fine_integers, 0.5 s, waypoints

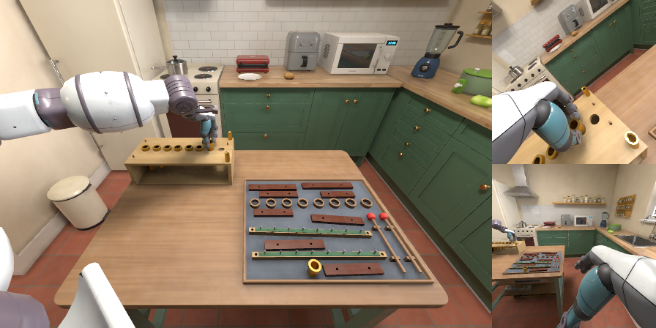R 401 -551 1152, -7 55 -83, 92 36 15, 119, tips 21 -13 152, 30 130 154, 6 130 155. L 632 608 958, 1 0 -100, -85 -53 -1, 22, tips 21 -36 153, 34 -79 154, 8 -79 154. Base. Head 40 38. Camera 212 56 1370, 60 51 -61, 65 -76 0
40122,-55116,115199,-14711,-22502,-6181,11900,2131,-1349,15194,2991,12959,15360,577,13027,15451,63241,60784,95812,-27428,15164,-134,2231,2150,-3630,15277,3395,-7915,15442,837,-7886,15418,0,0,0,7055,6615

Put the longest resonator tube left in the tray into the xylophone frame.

40158,-55165,115172,-14893,-22517,-6094,11900,2125,-1344,15195,2996,12954,15362,572,13023,15453,63241,60784,93812,-27419,15159,-189,812,2325,-4899,14970,3270,-7279,15260,902,-7298,15210,5,-6,-3,7047,6615
